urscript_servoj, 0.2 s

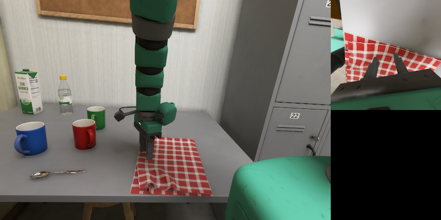R joints -18 15 -30 25 70 13 68, 420 309 50, 1 -1 -100, 90 44 0, 42. Torso joints 346. Camera -80 302 362, 95 -9 -31, -7 -99 8
servoj([-0.3082, 0.2649, -0.5248, 0.4382, 1.2241, 0.2310, 1.1813])
rq_move(158)
set_torso([0.346])

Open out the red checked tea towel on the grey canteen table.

servoj([-0.2727, 0.2693, -0.5295, 0.4257, 1.1883, 0.2325, 1.3626])
